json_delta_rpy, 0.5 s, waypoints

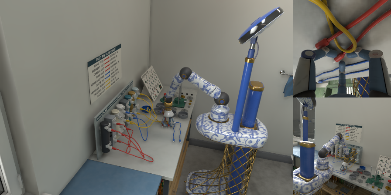R 458 -58 2, -13 16 -98, -86 -51 3, 27, tips 0 -22 132, 18 11 132, -19 11 133. Base. Camera 175 1807 1158, 23 -87 -43, -96 -27 2

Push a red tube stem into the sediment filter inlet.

{"arm": {"position": {"x": 0.0, "y": 0.0, "z": -6.0}, "rotation": {"roll": 0.1, "pitch": 0.1, "yaw": 0.0}, "grip": 0.11, "thumb": {"thumb_x": 0.0, "thumb_y": 4.1, "thumb_z": 0.3}, "index": {"index_x": -6.9, "index_y": -4.5, "index_z": -0.5}, "middle": {"middle_x": 7.3, "middle_y": -4.0, "middle_z": -1.8}}, "base": {"forward": 0.1, "left": 0.3, "turn_left": 0.0}}
